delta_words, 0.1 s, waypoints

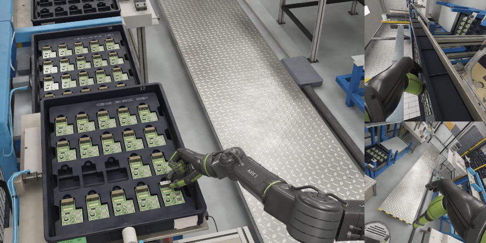R 637 750 1119, 0 100 0, -23 0 97, 96, tips 15 -12 123, 21 106 124, 4 106 125, -13 107 122, -28 104 102. L -43 972 989, -74 66 -13, 23 7 -97, 2, tips 15 -36 123, 16 -59 124, 7 -45 63, -10 -43 56, -22 -42 51. Camera 1018, -1 61 79, 100 1 0

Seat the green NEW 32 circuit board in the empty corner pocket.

R right 0 tipaway 0 L down 1 tipaway 1 close 2t501498499i500501500m500501501r500500500l501501501
